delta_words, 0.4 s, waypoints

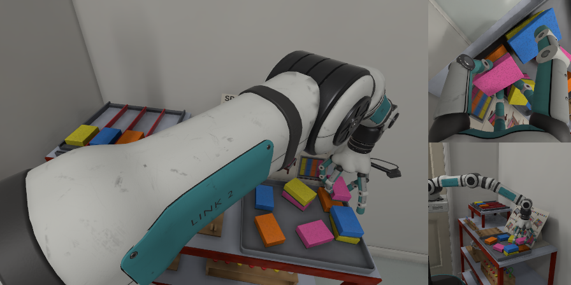R 420 501 433, -1 100 -9, -99 0 13, 54, tips 0 -34 146, 90 -29 145, 21 29 146, -20 29 146, -90 -29 145. Base. Camera 596, 3 62 78, 100 -5 0

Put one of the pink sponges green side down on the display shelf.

R left 34 up 41 away 5 tipaway 0 close 15t500502499i504498497m499498500r502497499l496499498 B500500500
